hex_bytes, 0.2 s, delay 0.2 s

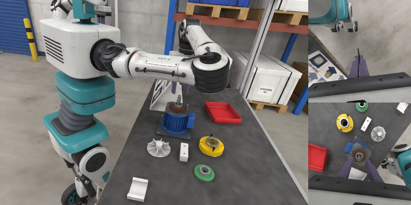R 141 323 725, 0 100 0, -98 0 -20, 49. L -296 196 1135, 0 100 0, -80 0 59, 4. Base. Camera 526, 4 48 88, 100 -8 0

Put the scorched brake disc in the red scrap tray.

7FE7FF8378008006519E6800800800800800800FF4800800800
